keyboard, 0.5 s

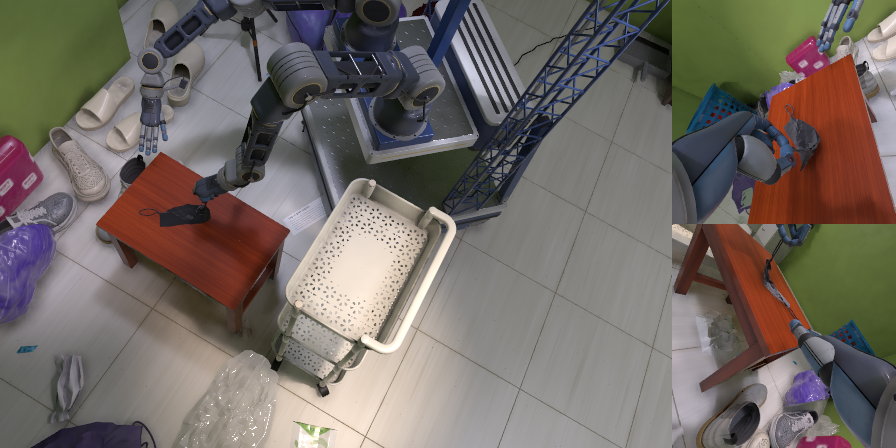R -304 1468 925, -1 99 -13, -4 -13 -99, 24, tips 47 87 62, 22 120 82, 4 127 88, -14 121 82. L -126 1395 693, 0 100 0, 99 0 16, 0, tips 15 -39 90, 16 -49 91, 6 -37 54, -8 -35 48. Camera 1842, 14 90 41, 99 -16 0

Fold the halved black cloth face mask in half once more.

L> a41 r15 s6
